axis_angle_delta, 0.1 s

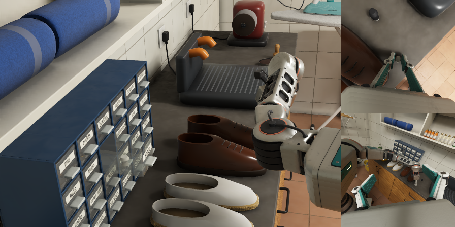R 394 -114 429, 19 95 -26, 90 -6 43, 144. L 757 157 28, 40 -7 -91, -19 -98 0, 22. Camera -244 1010 749, 79 -41 -45, -49 -87 -6

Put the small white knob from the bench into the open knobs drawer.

left position: -0.2 0.0 1.3; gripper: 1.2
